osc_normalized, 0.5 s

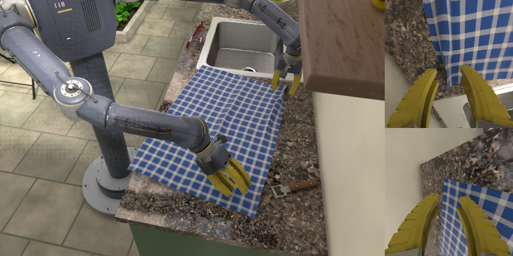R 886 116 51, 67 28 -69, -59 -37 -72, 42. L 626 607 34, 1 0 -100, -87 -49 -1, 51. Camera 1191 -277 837, -55 40 -73, 59 81 0

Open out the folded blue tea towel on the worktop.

[-0.417, -0.119, -0.013, -0.184, 0.530, 0.017, 0.25, 0.275, -0.007, 0.077, 0.082, -0.138, 0.005, 0.25]
